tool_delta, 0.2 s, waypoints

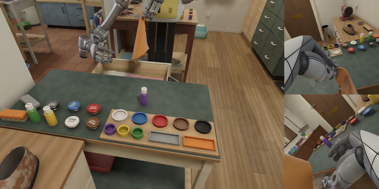R -177 487 970, 97 17 -15, -15 0 -99, 48, tips 13 19 134, 25 83 135, 6 83 135, -11 84 131. L 22 260 942, -42 90 -8, 4 11 99, 0, tips 19 -51 133, 27 -57 137, 6 -46 132, -11 -51 132. Base. Camera 1376, 0 63 78, 100 0 0

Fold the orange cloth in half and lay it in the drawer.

R500500500500500500499t500500500i500500500m500499500r500500500 L501500501498519496500t503473486i493521491m500503498r500499500 B500500500
